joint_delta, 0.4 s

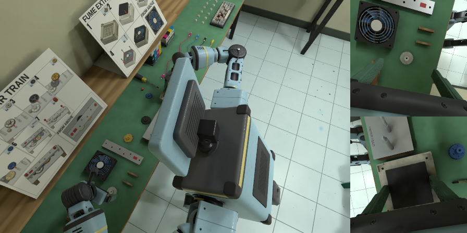R joints 104 94 -68 123 108 -78 -53, 385 -395 857, 7 34 -94, 99 -17 1, 91. L joints 132 53 -85 99 109 -91 -51, 520 242 932, -4 -26 -97, -98 17 0, 110. Torso joints 301. Base. Camera 175 308 1892, 13 -46 -88, -96 -27 0

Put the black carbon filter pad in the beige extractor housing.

R498500498500498503499514 B500500500
